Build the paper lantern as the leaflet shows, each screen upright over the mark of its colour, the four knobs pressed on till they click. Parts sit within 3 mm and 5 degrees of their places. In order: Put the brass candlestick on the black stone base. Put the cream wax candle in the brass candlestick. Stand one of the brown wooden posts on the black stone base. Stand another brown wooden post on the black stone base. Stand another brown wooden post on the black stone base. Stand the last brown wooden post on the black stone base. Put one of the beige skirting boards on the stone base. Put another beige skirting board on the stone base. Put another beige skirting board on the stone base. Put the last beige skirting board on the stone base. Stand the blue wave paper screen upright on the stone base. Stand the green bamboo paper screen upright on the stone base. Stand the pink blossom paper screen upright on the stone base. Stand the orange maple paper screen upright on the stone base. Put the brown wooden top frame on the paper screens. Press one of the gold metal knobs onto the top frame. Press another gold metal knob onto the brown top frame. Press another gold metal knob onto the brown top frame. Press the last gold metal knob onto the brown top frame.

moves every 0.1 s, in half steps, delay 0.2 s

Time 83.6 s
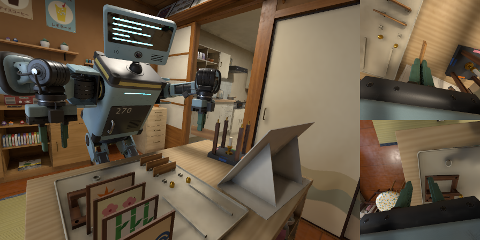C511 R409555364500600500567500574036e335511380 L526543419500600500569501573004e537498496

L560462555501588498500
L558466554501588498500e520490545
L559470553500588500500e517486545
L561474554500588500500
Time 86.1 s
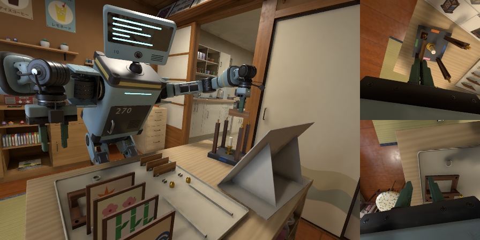C511 R409555364500600500567500574036e335511380 L587528473500600500439500421004e550495538

L500500500e493470503
Le492470502
Le491468499
Le489466498
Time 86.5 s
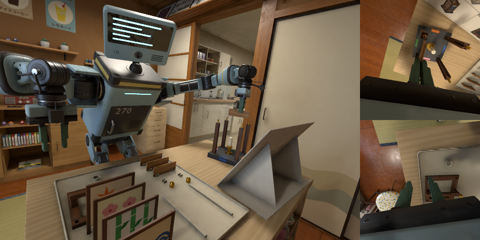C511 R409554364500600500567500574036e335511380 L587528473500600500439500421004e548489539

L498498499e488468500
Le489468495
Le487468494
Le486468492
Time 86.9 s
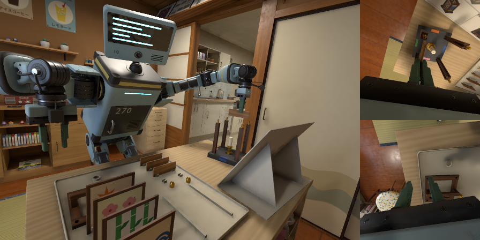C511 R409554364500600500567500574036e335511380 L587528473500600500439500421004e546482539

Le489474491
hold
hold
hold
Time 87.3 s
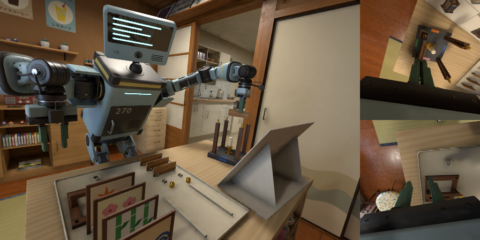C511 R409555364500600500567500574036e335511380 L587528473500600500439500421004e543476537

L500502500
L500506500
L500510500
L500512500
L500512500
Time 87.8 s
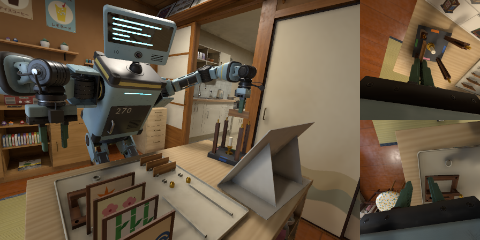C511 R409555364500600500567500574036e335511380 L587529473500600500439500421004e543476537

L500512500
L502510501
L502510501
L500512500e505512503
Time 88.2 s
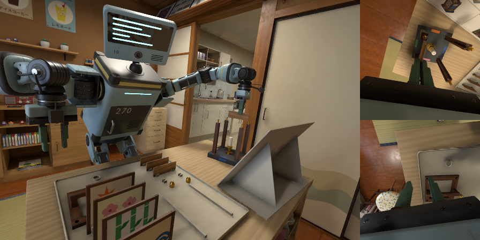C511 R409555364500600500567500574036e335511380 L587531473500600500439500421004e544477538

L498512499e507514504
L500512500
L500510500
L499514502
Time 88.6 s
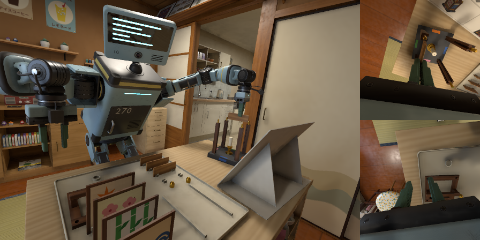C511 R409554364500600500567500574036e335511380 L587534473500600500439500421004e545479539

L500512500
L500512500e506514501
L500510500e506516506
L500510500
